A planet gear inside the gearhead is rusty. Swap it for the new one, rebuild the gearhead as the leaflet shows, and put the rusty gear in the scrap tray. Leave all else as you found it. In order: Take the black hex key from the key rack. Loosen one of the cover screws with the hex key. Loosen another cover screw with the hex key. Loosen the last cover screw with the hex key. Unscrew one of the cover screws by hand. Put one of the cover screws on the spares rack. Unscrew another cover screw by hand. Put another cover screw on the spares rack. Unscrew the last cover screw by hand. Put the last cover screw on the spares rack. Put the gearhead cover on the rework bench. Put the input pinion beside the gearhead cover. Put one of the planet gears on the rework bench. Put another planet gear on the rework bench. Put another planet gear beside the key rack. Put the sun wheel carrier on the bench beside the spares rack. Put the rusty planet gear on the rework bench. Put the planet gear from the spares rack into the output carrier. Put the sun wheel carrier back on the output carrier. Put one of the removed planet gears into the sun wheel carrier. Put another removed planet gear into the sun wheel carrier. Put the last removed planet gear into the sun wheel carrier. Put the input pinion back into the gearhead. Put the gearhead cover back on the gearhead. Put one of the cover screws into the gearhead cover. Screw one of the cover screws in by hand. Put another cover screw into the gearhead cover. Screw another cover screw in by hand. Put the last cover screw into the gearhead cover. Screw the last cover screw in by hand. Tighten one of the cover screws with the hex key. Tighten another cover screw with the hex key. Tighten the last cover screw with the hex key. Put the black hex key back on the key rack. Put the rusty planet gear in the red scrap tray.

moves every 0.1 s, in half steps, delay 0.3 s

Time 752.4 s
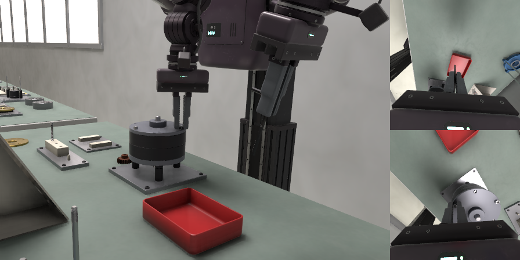C513 R494543440501600500400501495009e453449497 L526521370481597517434500425005e597446405

hold
hold
R500498503498500501507
hold
hold
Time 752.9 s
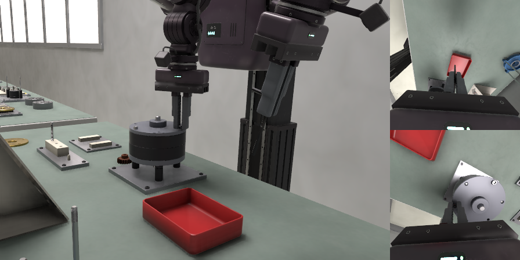C513 R494543440501600500406501533009e452450497 L526521370481597517434500425005e597446405

hold
R500500503500498500500
R501500504500488500500
R501500504500472500500
R501498504500442500500
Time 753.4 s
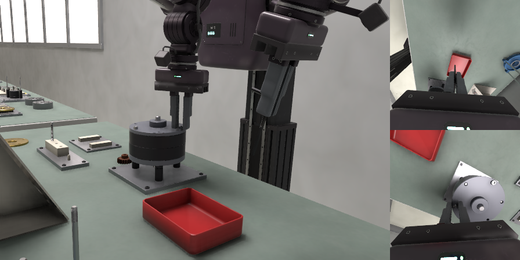C513 R494543440500600500406500533016e452450498 L526521370481597517434500425005e597446405

R501498502500412500500e517472496
R500498503500396500500
R501498504500392500500
R501498504500390500500e524466498
R500498503500390500500
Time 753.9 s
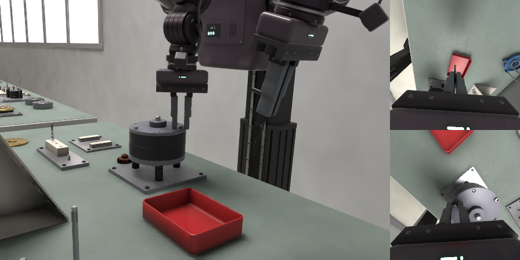C513 R494543440500600500400500491016e454447497 L526521370481597517434500425005e597446405

R500498503499390498500
R501500504499390498500e527468499
R500498503500390500500
R500498503500390500500e517486496
R502498503499392498500e500504497
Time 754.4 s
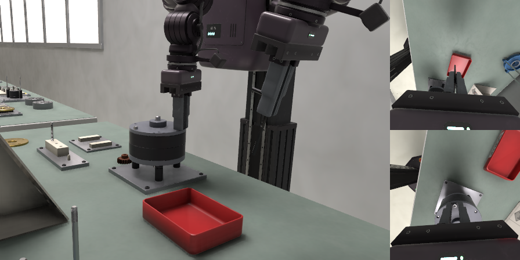C513 R494543440500600501458501409016e459438498 L526521370481597517434500425005e597446405

R500498503499392498500e498506497
R498500504500390500500e503502498
R500500503498390501500e503502498
R501498504499390498500e502504499
R501498504499390498500e500504497
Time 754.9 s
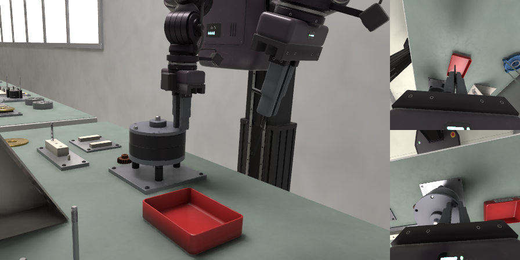C513 R493543440500600501565500424016e462433498 L526521370481597517434500425005e597446405

R500498503500390500500e505502496
R500498503500390500500e506502495
R500498503500390500500e503504498
R500498503499390498500e500504497
R500500503499392498500e503502498
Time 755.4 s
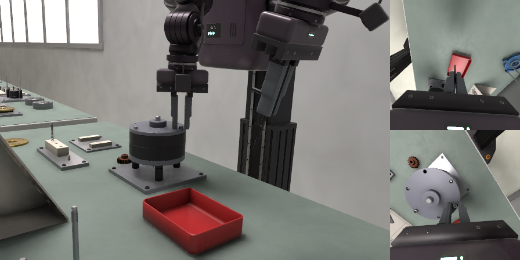C513 R493543440500600501600500509016e462433498 L526521370480597517434500425005e597446405

R501500504500392500500e505500496
R502498503500422500500
R501498502500468500500
hold
R500498503500500500495
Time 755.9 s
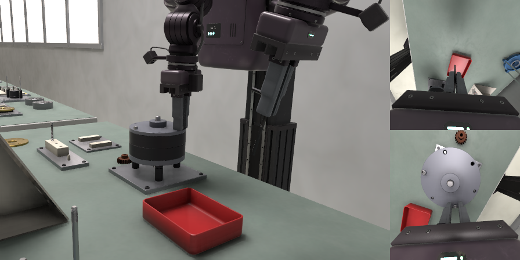C513 R494543440500600501536499593016e463433498 L526521370481597517434500425005e597446405

hold
R501498504500500500495
hold
R500498503497500500497
hold
R500500503500502500500
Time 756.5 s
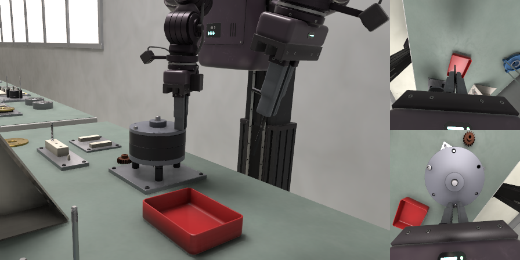C513 R494543440500600501529499596011e463432498 L526521370481597517434500425005e597446405

R501500502500534500500
R501500502500578500497
R501500502500604500500
R501500502500612500500
R500500500500612500500
